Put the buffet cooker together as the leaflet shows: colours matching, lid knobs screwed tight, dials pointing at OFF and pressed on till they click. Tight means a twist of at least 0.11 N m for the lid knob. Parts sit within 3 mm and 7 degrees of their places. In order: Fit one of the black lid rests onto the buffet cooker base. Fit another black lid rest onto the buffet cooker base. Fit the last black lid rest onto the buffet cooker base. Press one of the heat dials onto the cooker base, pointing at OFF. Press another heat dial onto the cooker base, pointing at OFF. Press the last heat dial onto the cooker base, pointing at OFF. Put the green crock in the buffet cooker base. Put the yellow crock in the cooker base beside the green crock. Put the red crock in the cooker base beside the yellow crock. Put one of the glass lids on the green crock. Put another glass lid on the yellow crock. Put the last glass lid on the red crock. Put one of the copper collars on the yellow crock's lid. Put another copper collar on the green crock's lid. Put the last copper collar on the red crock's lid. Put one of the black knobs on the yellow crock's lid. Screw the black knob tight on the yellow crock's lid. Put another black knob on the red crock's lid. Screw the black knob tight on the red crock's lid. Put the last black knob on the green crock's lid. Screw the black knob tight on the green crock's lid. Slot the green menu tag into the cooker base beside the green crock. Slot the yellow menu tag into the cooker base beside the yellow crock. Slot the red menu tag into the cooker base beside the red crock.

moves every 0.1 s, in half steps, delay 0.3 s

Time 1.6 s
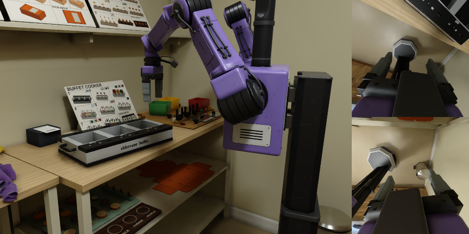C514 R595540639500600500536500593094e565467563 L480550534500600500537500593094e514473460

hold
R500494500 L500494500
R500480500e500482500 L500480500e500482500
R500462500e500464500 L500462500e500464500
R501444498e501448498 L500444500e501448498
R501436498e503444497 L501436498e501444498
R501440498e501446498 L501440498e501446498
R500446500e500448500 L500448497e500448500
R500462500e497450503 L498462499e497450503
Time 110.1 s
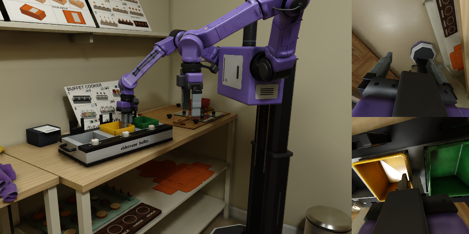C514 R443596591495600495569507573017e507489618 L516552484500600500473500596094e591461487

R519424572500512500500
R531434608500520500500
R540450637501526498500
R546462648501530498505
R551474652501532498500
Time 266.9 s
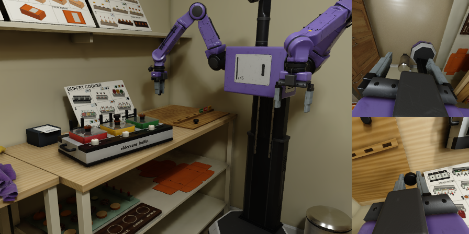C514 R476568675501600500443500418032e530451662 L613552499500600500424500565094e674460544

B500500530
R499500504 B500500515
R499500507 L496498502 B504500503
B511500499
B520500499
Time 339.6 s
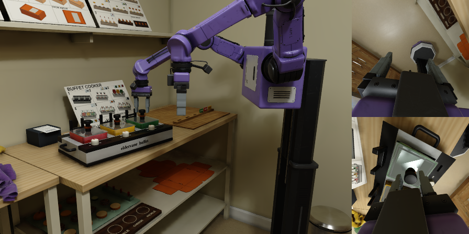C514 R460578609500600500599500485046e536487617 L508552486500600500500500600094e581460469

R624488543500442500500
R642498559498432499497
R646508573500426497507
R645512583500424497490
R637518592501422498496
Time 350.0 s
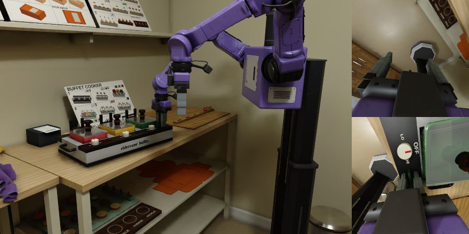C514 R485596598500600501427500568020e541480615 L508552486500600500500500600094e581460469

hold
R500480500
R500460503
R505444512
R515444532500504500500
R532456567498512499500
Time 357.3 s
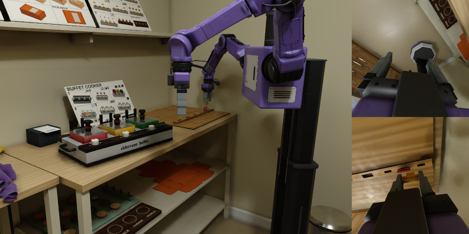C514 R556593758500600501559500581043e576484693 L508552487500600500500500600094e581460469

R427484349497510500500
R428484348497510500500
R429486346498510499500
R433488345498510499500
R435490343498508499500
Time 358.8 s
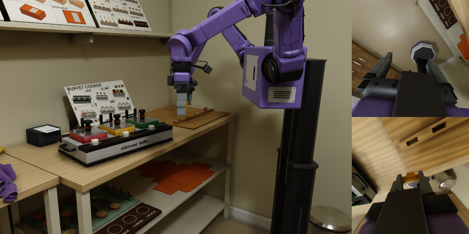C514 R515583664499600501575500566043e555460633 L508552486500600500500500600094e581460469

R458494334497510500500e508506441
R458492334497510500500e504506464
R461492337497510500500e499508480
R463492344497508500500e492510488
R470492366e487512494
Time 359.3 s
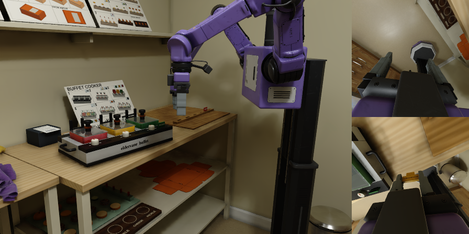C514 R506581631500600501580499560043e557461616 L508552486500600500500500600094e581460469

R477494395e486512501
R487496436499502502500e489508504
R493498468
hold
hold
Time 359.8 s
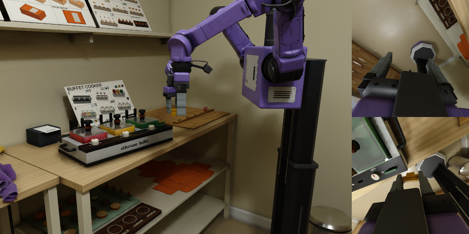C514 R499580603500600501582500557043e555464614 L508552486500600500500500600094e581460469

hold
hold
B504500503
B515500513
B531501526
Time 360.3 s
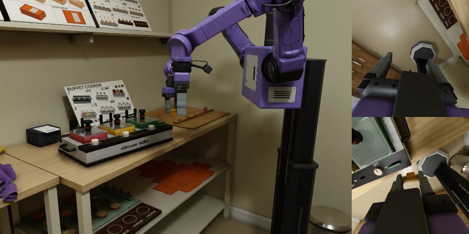C514 R498580600499600500583500556043e555464614 L508552486500600500500500600094e581460469

B545502538
L487506494 B555502545
R488506495 L490506494 B558502547
B556502546
B548502540
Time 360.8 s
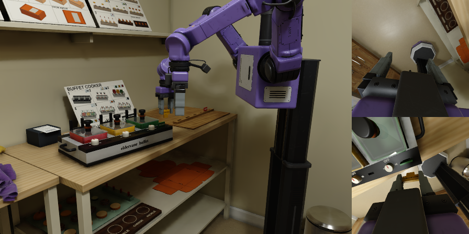C514 R484579590499600500578501563043e534463607 L503551478500600500492500600094e575460465

B535501529
B518500515
R509496505 L506496505
hold
hold
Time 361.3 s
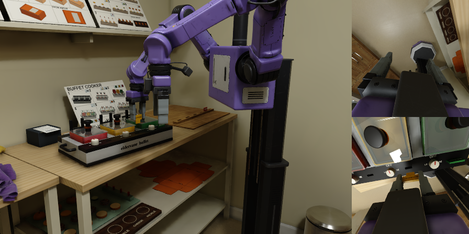C514 R457580569500600500569500573043e509464595 L491553460500600500479500598094e567460459

hold
R494502498
hold
hold
hold
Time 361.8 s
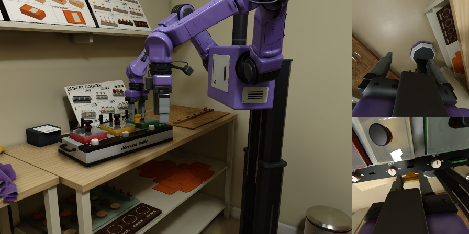C514 R458580570499600500569501573043e510464595 L492552461500600500478500598094e567460459

R506514505e488506505
R507532504e479514509
R506548502e472522505
R503548500
R500534500
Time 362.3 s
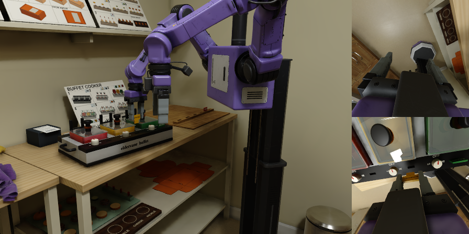C514 R458581570499600500569500573043e508464596 L492552460500600500478500598094e567460459

hold
hold
hold
hold
R500500500
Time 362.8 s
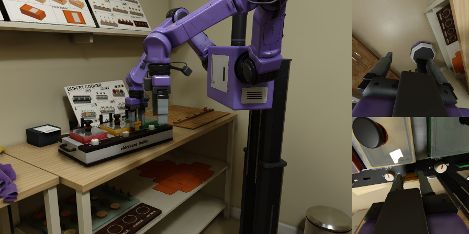C514 R458588570499600500569500573043e505468596 L491552460500600500478500598094e567460459

R500502500
R502506501
R503512500
R500514500
R500516500
R500514500
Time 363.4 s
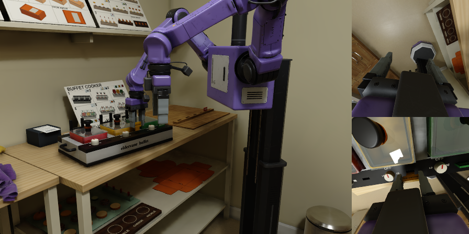C514 R459589570499600500569500573043e504468595 L492552460500600500478500598094e567460459

R500514500
R500514500
R500514500
R500516500
R500514500
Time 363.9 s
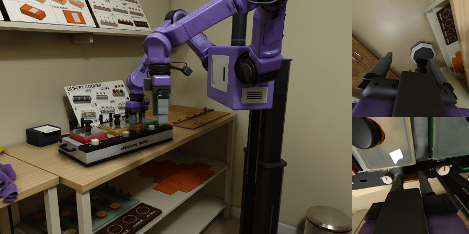C514 R459592570500600500569500573043e503470594 L492552460500600500478500598094e567460459

R500514500
R500514500
hold
hold
hold
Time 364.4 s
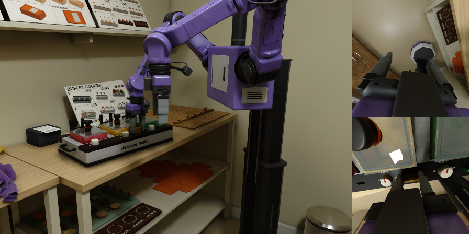C514 R458595570499600500569500573043e502472594 L491552460500600500478500598094e567460459

R502502501500498497514
R502502501500498497510
hold
R500500500500500500500
hold
hold
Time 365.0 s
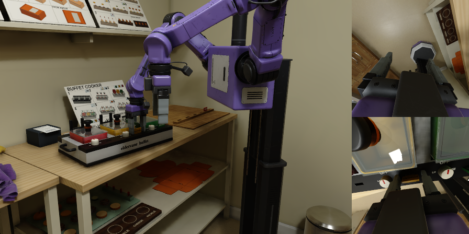C514 R459596570500600500568500573053e501473594 L492552460500600500478500598094e567460459

R500478500
R500456503
R498428511
R495410530
R488406566
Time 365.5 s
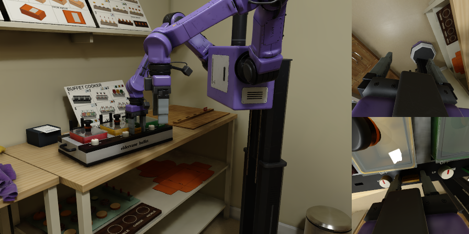C514 R459594570500600500568500573053e502471594 L491552460500600500478500598094e567460459

R484416605500498500500
R481438635
R484458653
R490476661501498498500
R496488663501496498500
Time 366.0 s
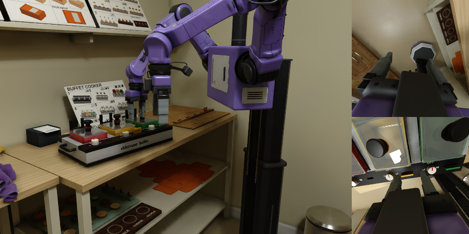C514 R457577582500600500568500574053e509459607 L492552460500600500478500598094e567460459

R505496663e510488599
R512504664500496500505
R519510665
R523514663502498501497
R532516662503498500500
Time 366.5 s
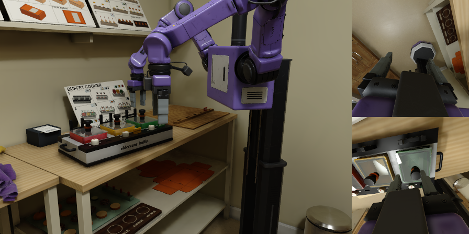C514 R455572615500600499566500575055e511455628 L492552460500600500478500598094e567460459

R537516659503496500500
R543516659
R550518657e535514585
R557518655503498500500e532514570
R564520653503496500504e523512547
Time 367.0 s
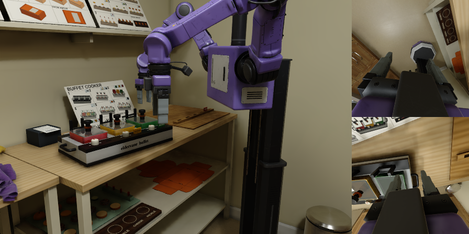C514 R461575648500600499564501576055e516457646 L491552460500600500478500598094e567460459

R569518650e510510525
R574518646e501510517
R579516645503498500500e496512520
R586516643e493518523
R591518639501496498500e491522526
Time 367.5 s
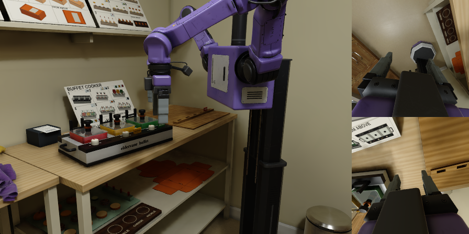C514 R473579679500600499563501578059e521459657 L492552461500600500478500598094e567460459

R596518636501496498503e488528532
R600518632e486534535
R606518626503498500495e486538538
R611520620502498501500e486546541
R615520615502496501500e486552546
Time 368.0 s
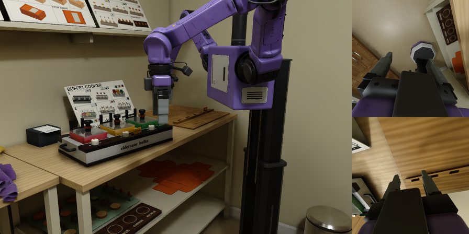C514 R492583708500600499561501579062e520464664 L492552460500600500478500598094e567460459

R619522610e487560549
R623522606503496500500e498562554
R628524600e508568558
R633524594e519574561
R637528586501498498500e529578562
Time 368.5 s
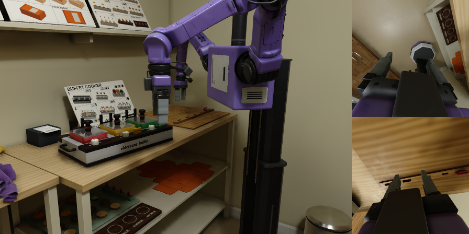C514 R515587732499600499559501580057e518475674 L492552460500600500478500598094e567460459

R638530582501496498500e533586560
R631536571e541588557
R621542559e539592550
R589548540e535576536
R554550523e526560525
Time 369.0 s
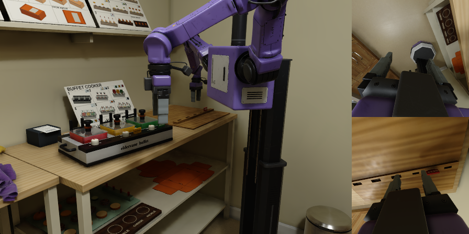C514 R543593751500600499558501582057e524492687 L492552460500600500478500598094e567460459

R522536508
R506520502
hold
hold
hold
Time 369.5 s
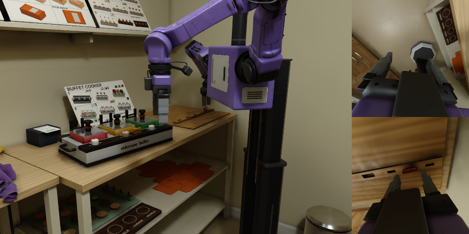C514 R557602758500600499557501582057e529503692 L492552461500600500478500598094e567460459

hold
R500480500
R500462500
R500462500
hold
R501492498
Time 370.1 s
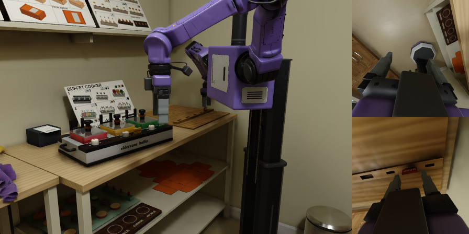C514 R557601758500600500557500582057e528502692 L492552461500600500478500598094e567460459

hold
hold
R500500500
B503500495
B510500482
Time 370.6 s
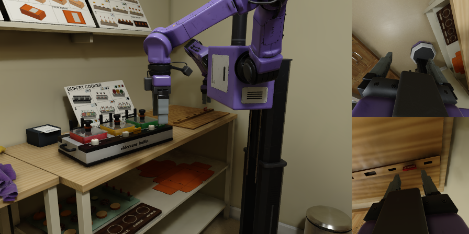C514 R557597758500600500557500582057e528501691 L492552460500600500478500598094e567460459

B518500469
R497500500500500500500 L493500502 B521499466
B516500477
hold
R503500500 L508500497
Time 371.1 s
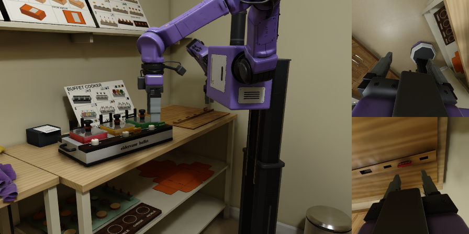C514 R565596758500600500562500578057e532501694 L481552465500600500485500599094e553460460

R510498498 L514498496
hold
hold
hold
hold
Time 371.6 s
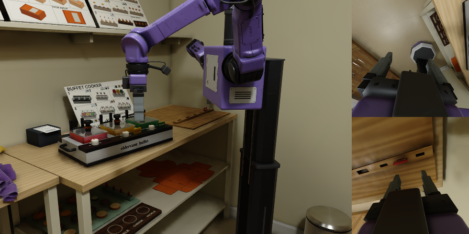C514 R567596758499600500564500577057e531501694 L476552467500600500487500599094e550460460

hold
hold
hold
hold
hold
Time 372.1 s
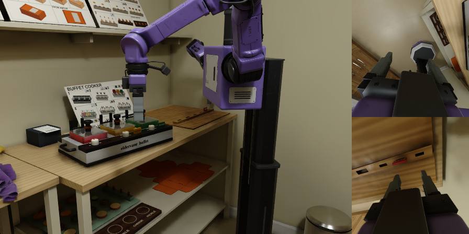C514 R567597758500600500564500577057e532501694 L475552468500600500487500599094e550460460

R480496501500496500500
R462492501500490500500
R443496501500484500500
R438508502500484500500
R451526502500488500500
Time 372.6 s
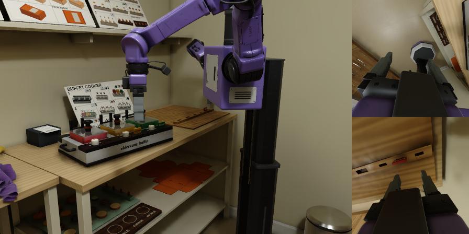C514 R566596758500600500564500577057e531500694 L475552468500600500487500599094e550460460

R472538502
R490534502
hold
R500506500
hold
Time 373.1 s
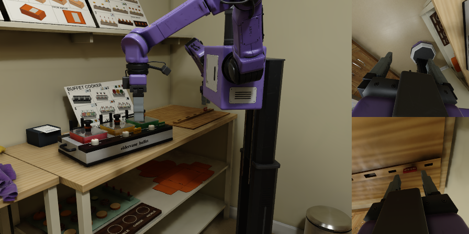C514 R556600759500600500557500582057e529500693 L475552467500600500487500599094e550460460

hold
hold
R500518497
R500534497501500498500
R500544497
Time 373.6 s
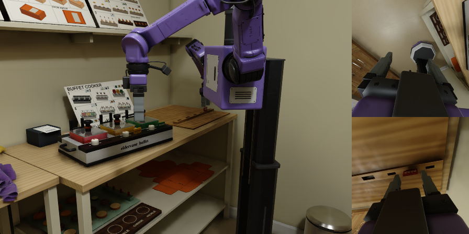C514 R556602759500600500557500582057e529501694 L475552467500600500487500599094e550460460

R500540500
R500526500
hold
hold
hold
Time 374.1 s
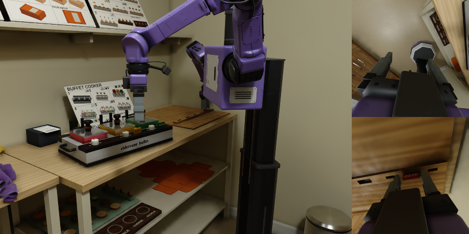C514 R556608758500600500557499582057e531505695 L475552468500600500487500599094e550460460

R501500498500500500460
R500500500500500500460
R500500500500500500460
hold
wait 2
R500500500500500500490
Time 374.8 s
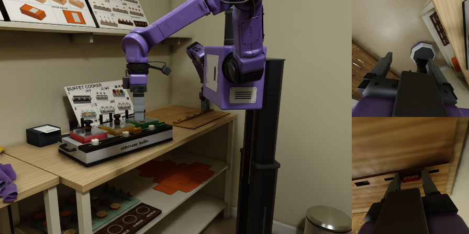C514 R556609758501600501556499583057e531505695 L475552468500600500487500599094e550460460

R500500500500500500490
R500500500500500500490
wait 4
R500480500
R498458499
R494436495
R484424488
R452422467
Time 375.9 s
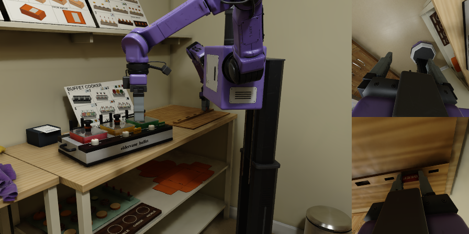C514 R556607758500600501557499582043e530503694 L475552468500600500487500599094e550460460

R418424445
R389436423497502500500
R374444410
R371454402497502500500e423428412
R370460396497502500500e425436403
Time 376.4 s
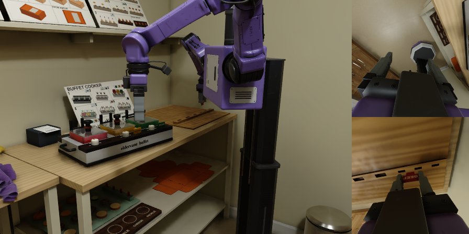C514 R545591751500600501557499582043e520488686 L475552468500600500487500599094e550460460

R374466391497504500500e430444397
R377470388e438450394
R378472384
R381472381500502500500
R383474378
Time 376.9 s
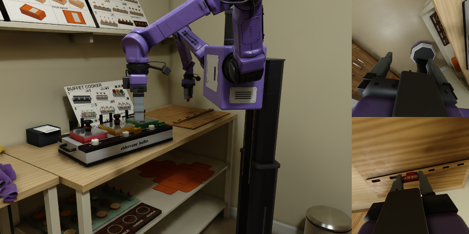C514 R518583730500600501559499581043e505475666 L475552468500600500487500599094e550460460

R389474375499504502500e467472379
R391476372497504500500
R394478369497504500500
R397478366
R401480364497502500500e502492378
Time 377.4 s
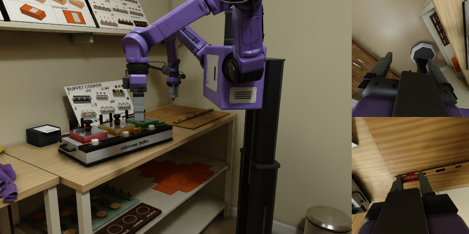C514 R494577705500600501560499580043e497467641 L475552467500600500487500599094e549459460

R403480361497502500500
R409480358497504500500
R410480356e530490404
R414482355499504502500e543476432
R418482353e550468461
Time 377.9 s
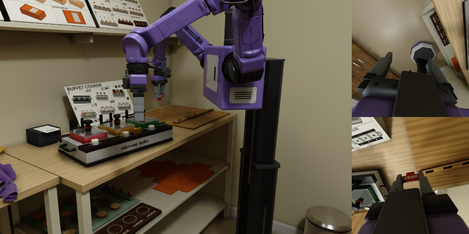C514 R474573677501600501562499578043e497466616 L475552467500600500487500599094e550460460

R421482350e550464482
R425482348497502500500e542470494
R428484345497504500500e533476502
R430484342e522484506
R434486340499504502500e511490509
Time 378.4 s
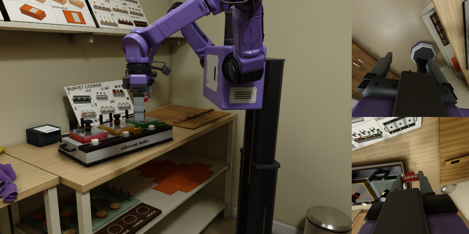C514 R457569647501600501564499577043e506460605 L475552467500600500487500599094e550460460

R439486339e499496510
R444490338e490506502
R448492336499502502500e480514499
R454496333e474524491
R459500333499504502500e465530491
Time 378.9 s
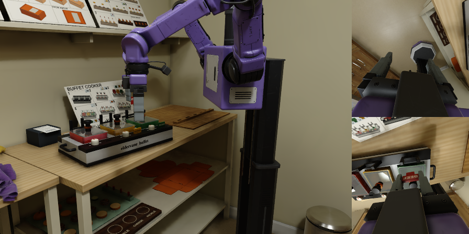C514 R444567614501600501565499576043e508459605 L475552467500600500487500599094e550460460

R464504334e461538484
R469508333497504500500e453548484
R472514333497504500500e449560477
R478526333e447574470
R482540337e445588466
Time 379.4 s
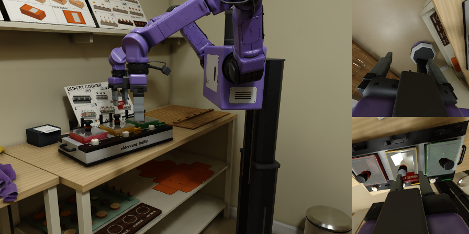C514 R436567580501600501567498574043e501466602 L475552467500600500487500599094e550460460

R489564350499502502500e444606467
R492582372e445618471
R494590413497502503500e457606479
R495582451e472580486
R497556482
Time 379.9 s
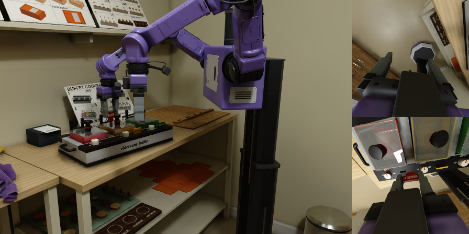C514 R432577548502600501568498573043e489485596 L475552467500600500487500599094e550460460

hold
R500508500
hold
hold
hold
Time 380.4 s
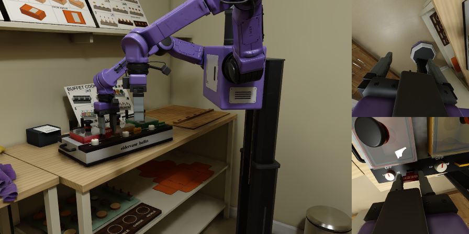C514 R432588541500600500569500573043e486496594 L475552468500600500487500599094e550460460

R499502502
R500508503
R502512501
R502514501e493512505
R502514501e492512506
